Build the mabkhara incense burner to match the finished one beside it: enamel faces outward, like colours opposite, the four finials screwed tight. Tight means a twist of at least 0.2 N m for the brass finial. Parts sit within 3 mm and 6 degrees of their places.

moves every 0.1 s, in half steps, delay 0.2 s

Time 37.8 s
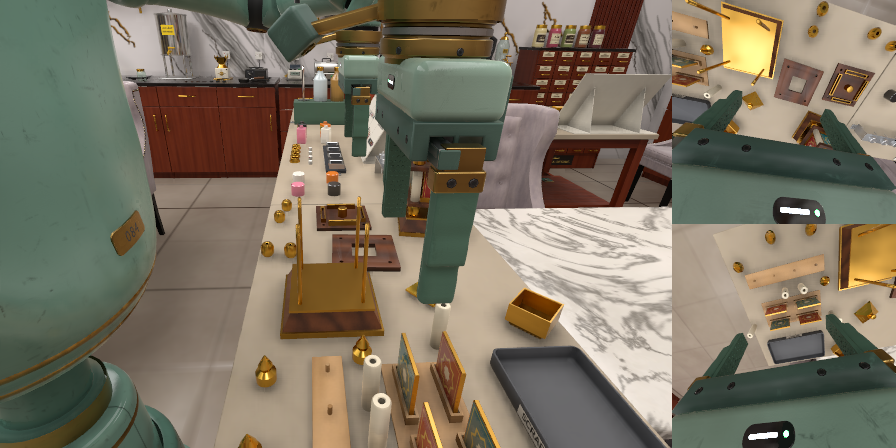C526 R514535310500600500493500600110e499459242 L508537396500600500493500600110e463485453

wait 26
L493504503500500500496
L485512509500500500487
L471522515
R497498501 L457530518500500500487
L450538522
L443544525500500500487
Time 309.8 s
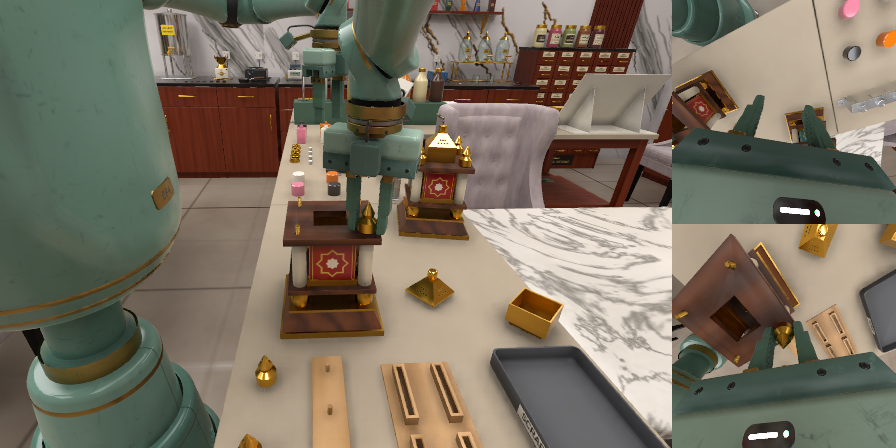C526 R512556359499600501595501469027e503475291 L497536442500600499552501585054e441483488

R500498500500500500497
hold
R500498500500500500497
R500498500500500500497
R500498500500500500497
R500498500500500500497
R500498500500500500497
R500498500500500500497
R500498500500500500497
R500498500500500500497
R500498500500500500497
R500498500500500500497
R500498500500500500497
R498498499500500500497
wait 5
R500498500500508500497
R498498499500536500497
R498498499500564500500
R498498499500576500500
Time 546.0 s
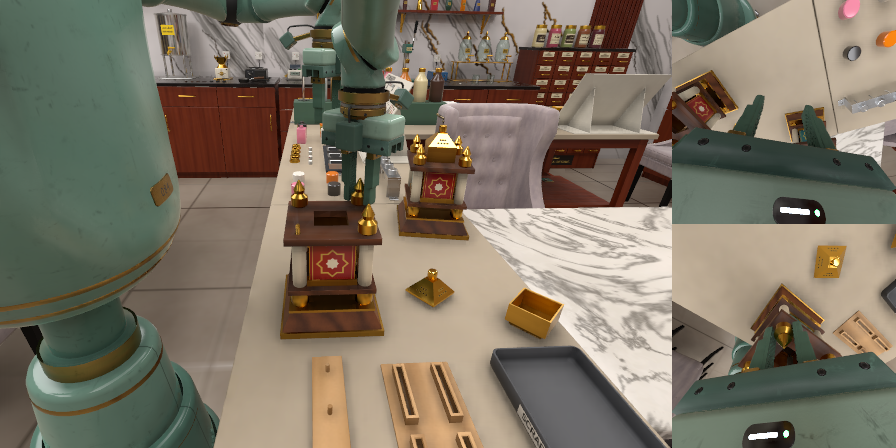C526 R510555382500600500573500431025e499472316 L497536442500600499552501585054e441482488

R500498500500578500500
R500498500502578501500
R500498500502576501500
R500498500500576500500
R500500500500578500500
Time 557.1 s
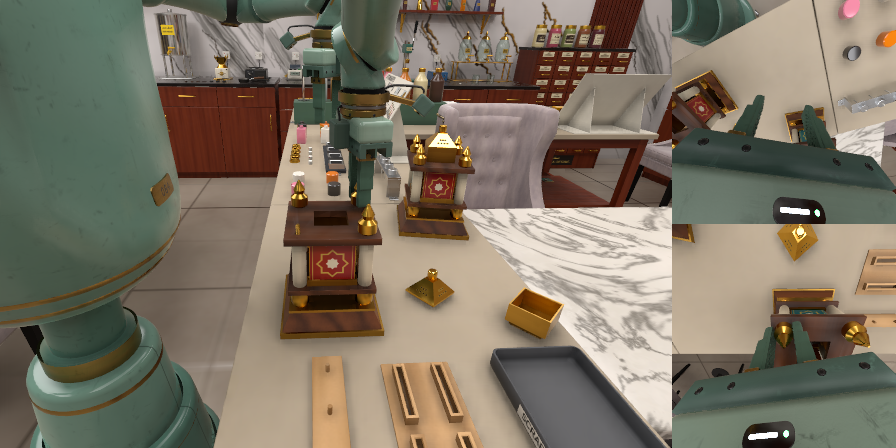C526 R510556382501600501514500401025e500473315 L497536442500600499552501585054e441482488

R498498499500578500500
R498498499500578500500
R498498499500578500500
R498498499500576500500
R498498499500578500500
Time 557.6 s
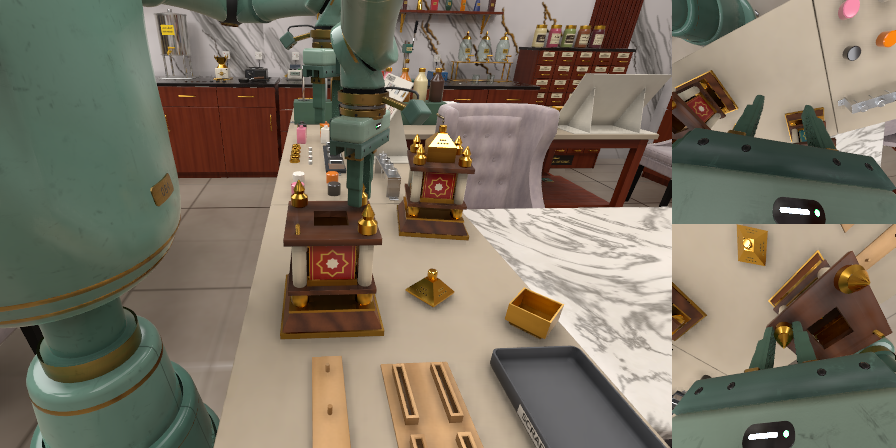C526 R510556382501600500443500418025e500476315 L497536442500600499552501585054e441482488

R498498499500578500500
R498498499502576501500
R498498499502576501500
R498498499500578500500
R498498499500578500500
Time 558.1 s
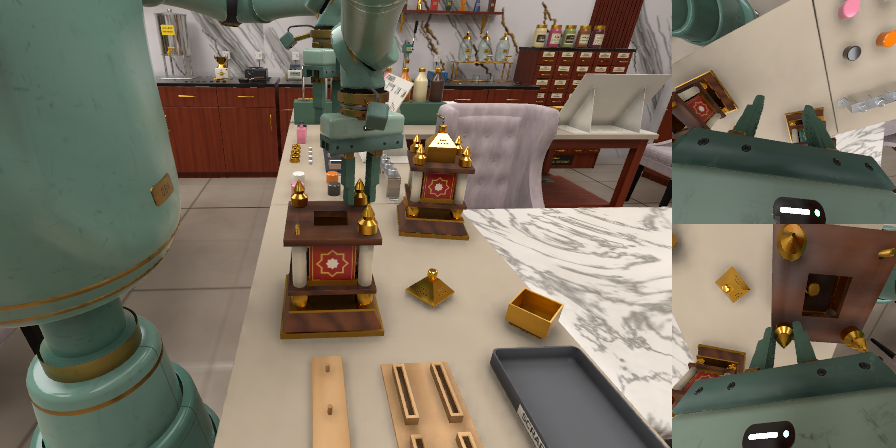C526 R510556382500600500402500478025e500479314 L497536442500600499552501585054e441482488

R498498499500560500500
R498498499500526500500
R498498499500506500500
hold
hold
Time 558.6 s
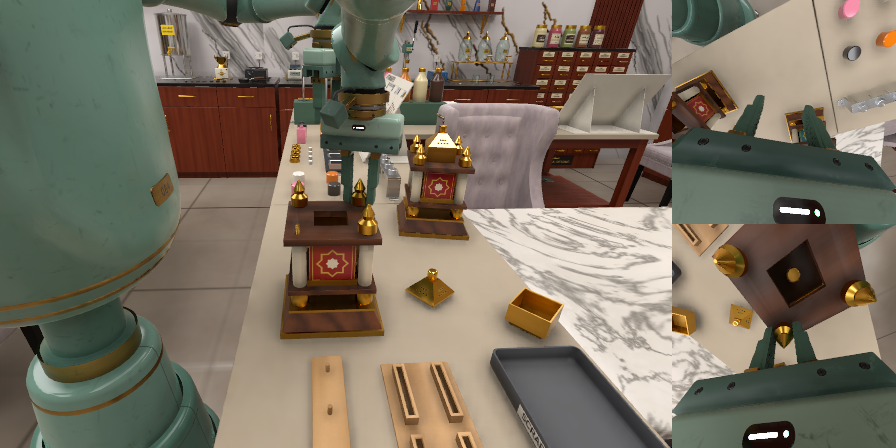C526 R510556382500600499404500528025e500481313 L497536442500600499552501585054e441482488

R498498499500500500514
hold
hold
R500500500
hold
hold
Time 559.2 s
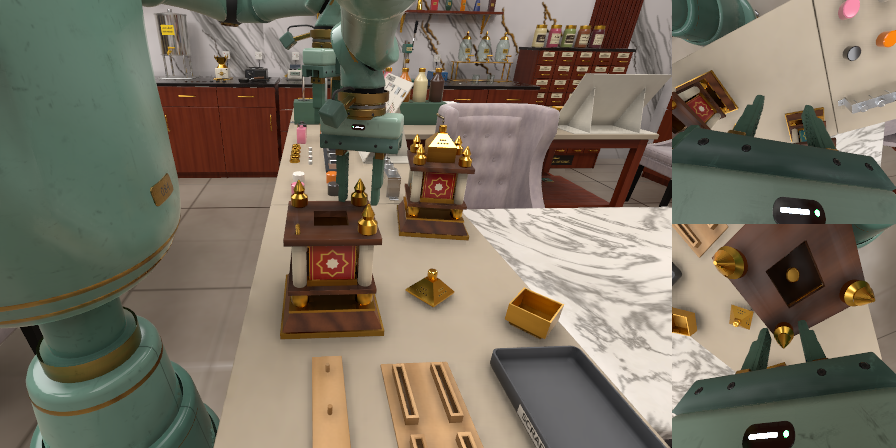C526 R510556382500600499404500528039e500480313 L497536442500600499552501585054e441482488

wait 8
R498498499500486500500
R498498499500462500500
R500500500500446500500
R500500500500440500500
R500498500500438500500
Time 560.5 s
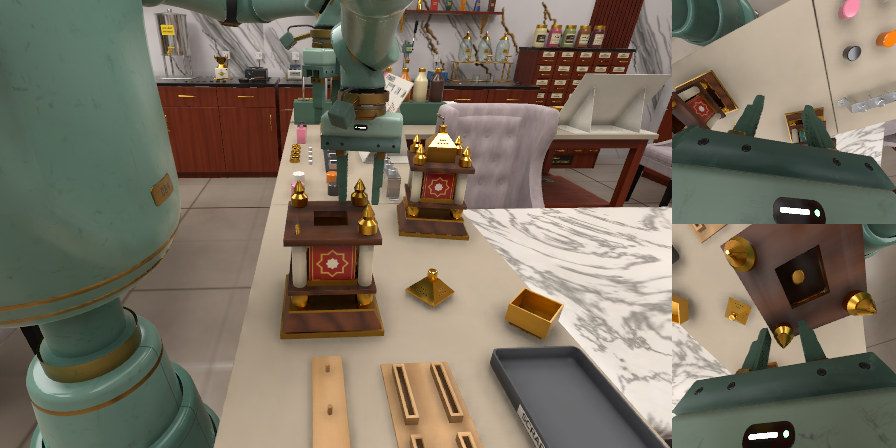C526 R510556382500600499400500503039e500480314 L497536442500600499552501585054e441482488

R500498500500440500500
R498500499500440500500
R498500499501440498500
R500498500500440500500
R500498500500442500500
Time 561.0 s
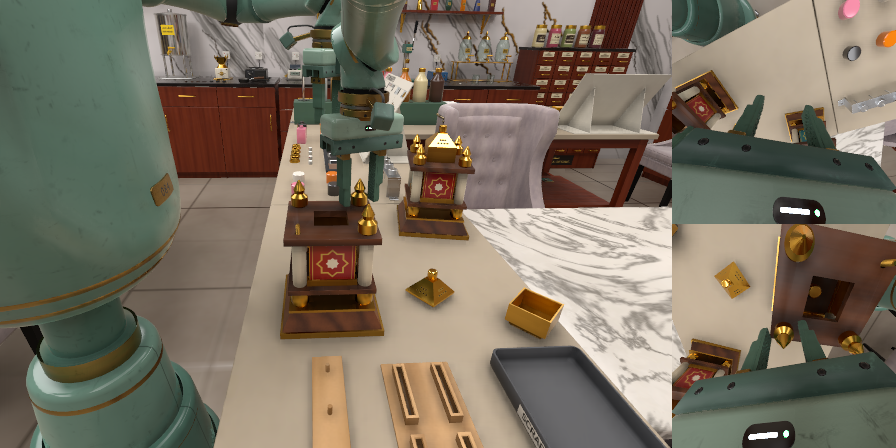C526 R510556382501600500415501447039e500477314 L497536442500600499552501585054e441482488

R500500500500442500500
R498500499500440500500
R498498499500440500500
R500498500500440500500
R500500500500440500500
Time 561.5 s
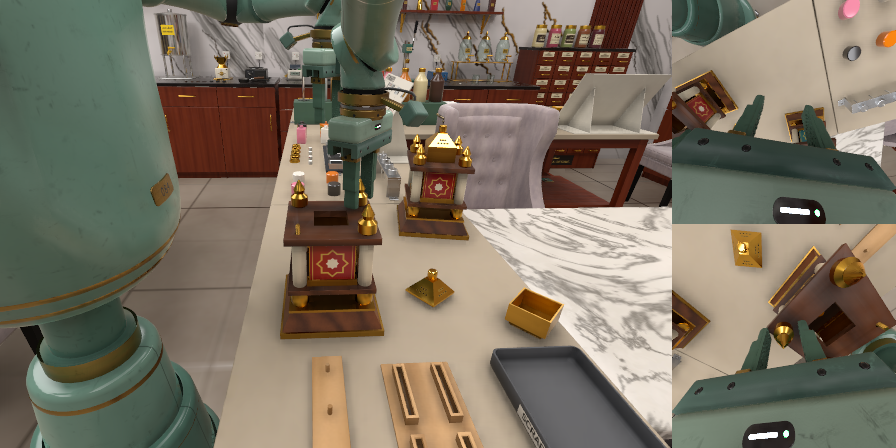C526 R510556382501600500458500409039e500475315 L497536442500600499552501585054e441482488

R500500500501440498500
R499498502501440498500
R498498499500442500500
R498500499500442500500
R500500500500440500500
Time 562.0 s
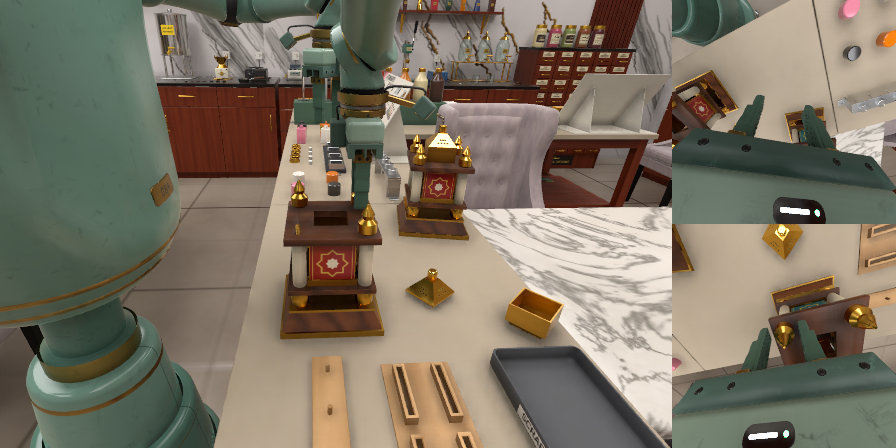C526 R510556382501600501515501401039e500473315 L497536442500600499552501585054e441482488

R500498500500440500500
R500498500500440500500
R500498500500440500500
R500500500500440500500
R498500499500442500500
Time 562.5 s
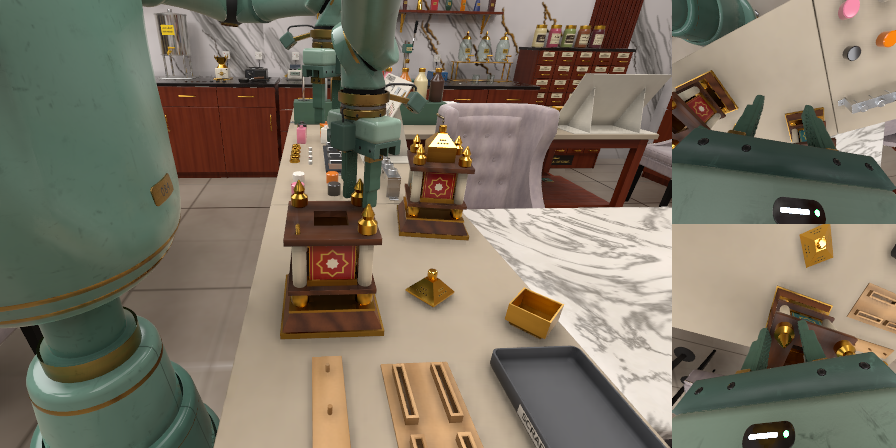C526 R510555382500600501567501426039e500472316 L497536442500600499552501585054e441482488

R498500499500442500500
R498498499500440500500
R500498500500454500500
R500500500500478500500
hold
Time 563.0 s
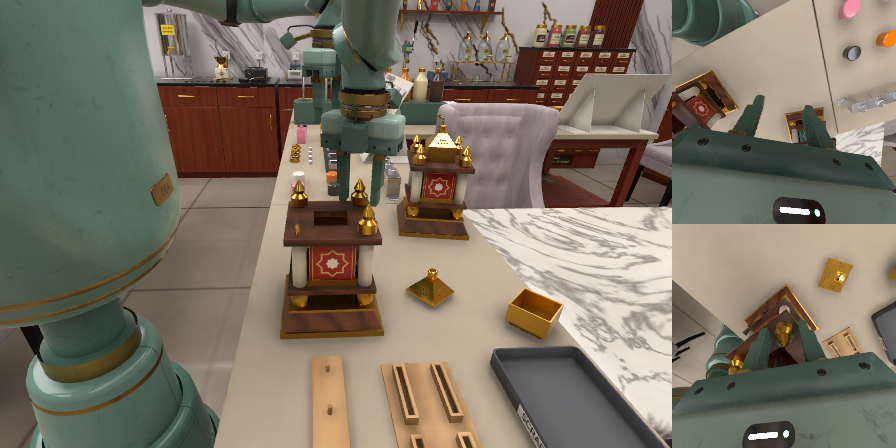C526 R510556382500600501595501470039e499471317 L497536442500600499552501585054e441482488

R498498499
hold
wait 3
R498500499500500500497
R498500499500500500497
R500500500500500500497
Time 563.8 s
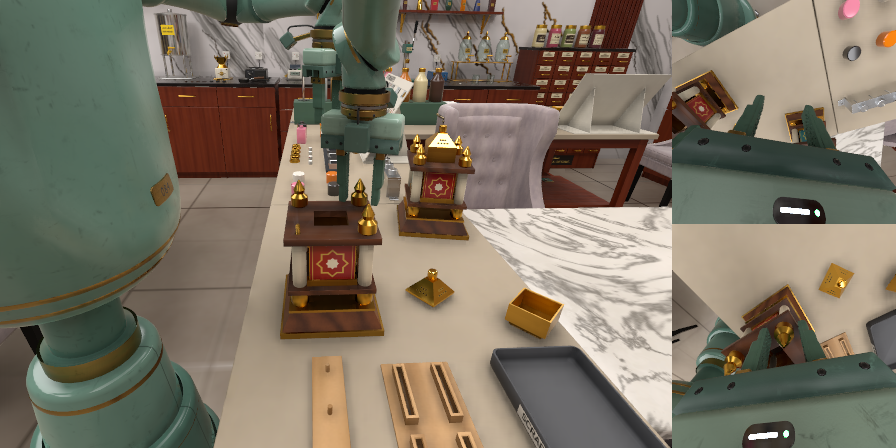C526 R510556382500600501596501473036e499471316 L497536442500600499552501585054e441482488

hold
R498498499500500500497
R498498499
R500498500501500498497
hold
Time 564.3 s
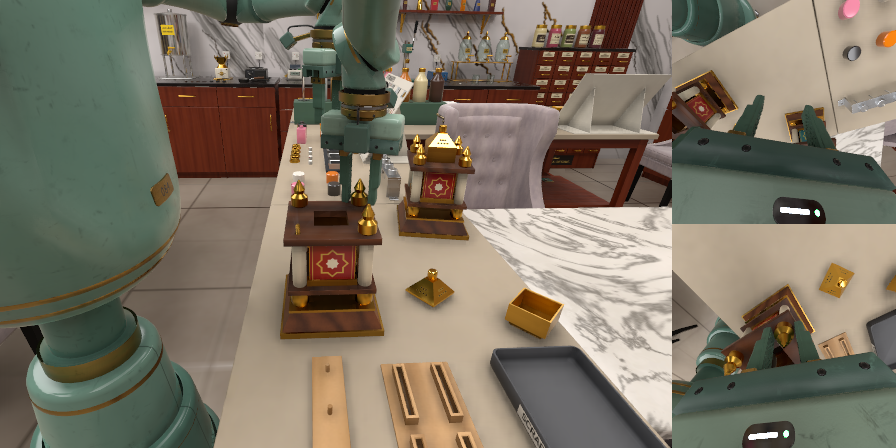C526 R510555382500600501596501473030e499471316 L497536442500600499552501585054e441482488

R500500500500502500497
hold
R498500499500500500497
hold
hold
hold
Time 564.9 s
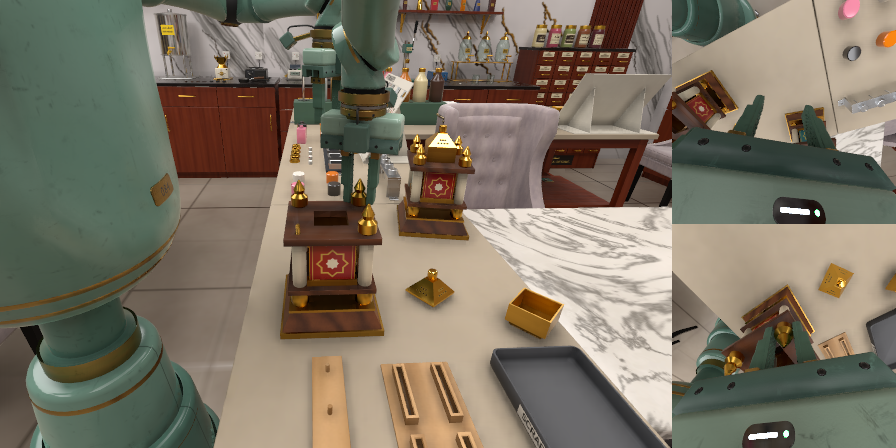C526 R510555382500600501596500472025e499471316 L497536442500600499552501585054e441482488

hold
hold
hold
hold
R500500500
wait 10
R500498500500518500500
R500498500500550500500
R500498500500570500500
R500498500500576500500
R500498500500578500500
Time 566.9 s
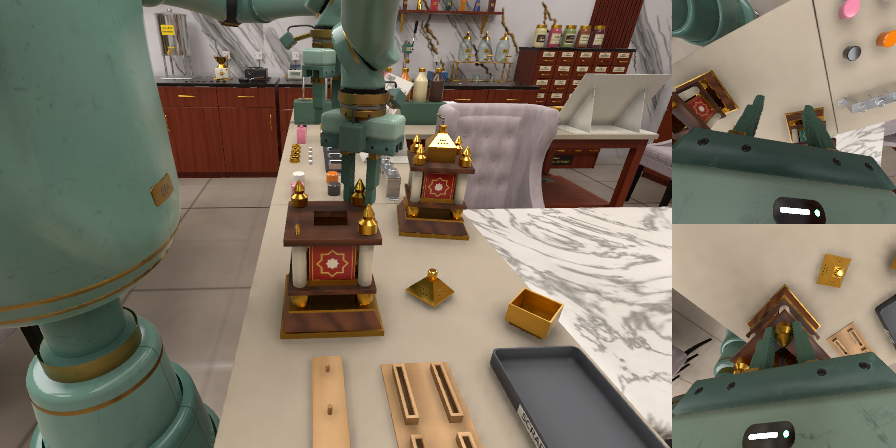C526 R510555382501600501582500443025e500471316 L497536442500600499552501585054e441482488

R500498500500578500500
R500498500500578500500
R498498499500576500500
R498498499500576500500
R498498499502578501500
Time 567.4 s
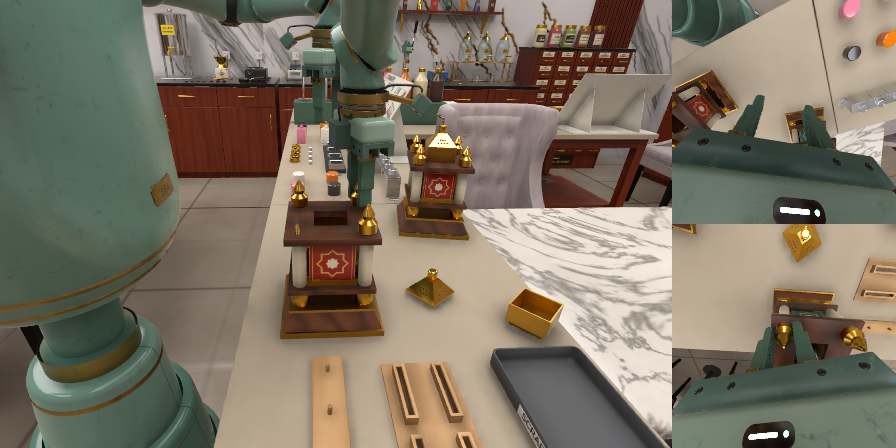C526 R510555382501600500522500402025e500473316 L497536442500600499552501585054e441482488

R498498499502578501500
R498500499500578500500
R498500499500578500500
R498500499500578500500
R498500499500576500500
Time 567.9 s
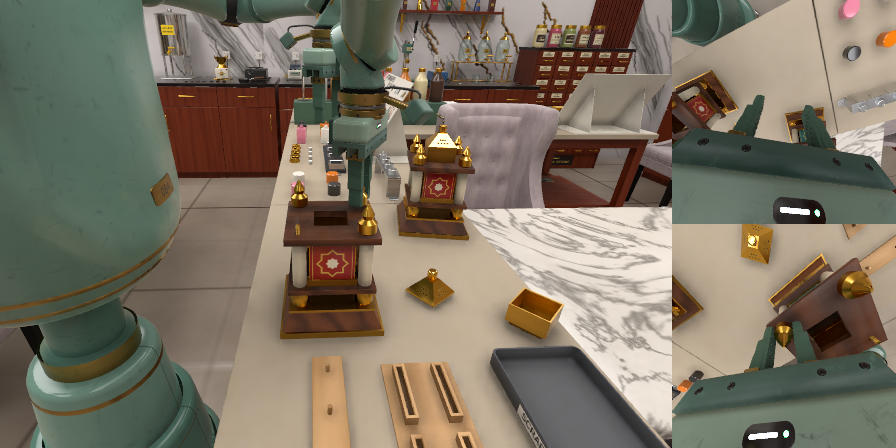C526 R510556382501600500449500414025e500475315 L497536442500600499552501585054e441482488

R498500499500578500500
R498500499500578500500
R498500499502576501500
R498500499502576501500
R500498500500576500500
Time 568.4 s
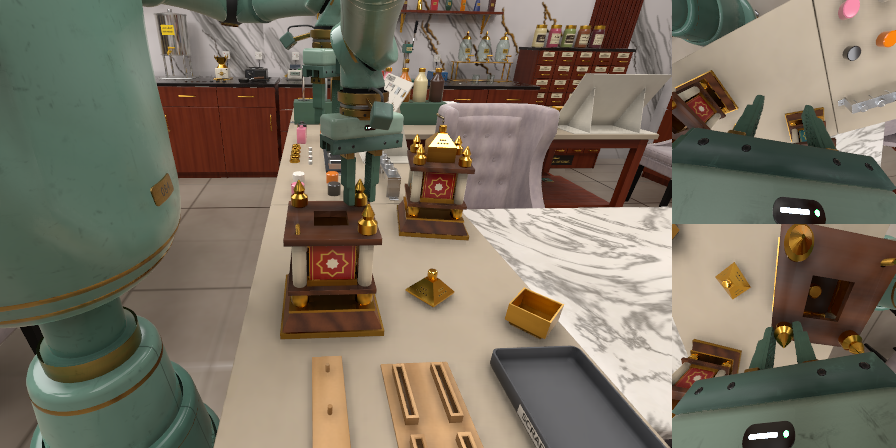C526 R510556382501600499404501472025e500478314 L497536442500600499552501585054e441482488

R500498500500576500500
R500498500500558500500
R500498500500528500500
hold
hold
